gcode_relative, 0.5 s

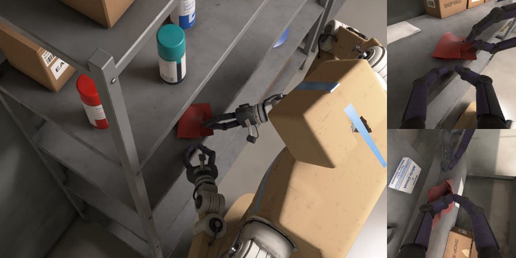R 366 -95 995, 72 60 -34, 26 22 94, 0, tips 0 -3 147, 0 8 149. L 363 -16 970, 63 -64 -45, -71 -70 0, 12, tips 0 14 146, 0 -14 146. Camera 8 523 2578, 23 -34 -91, -83 -56 0

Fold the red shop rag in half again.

T1 G91 G1 X-5.2 Y-0.8 Z-13.3 A0.0 B0.0 C0.0 S0.2
T2 G91 G1 X0.0 Y0.0 Z0.0 A0.0 B0.0 C0.0 S12.3
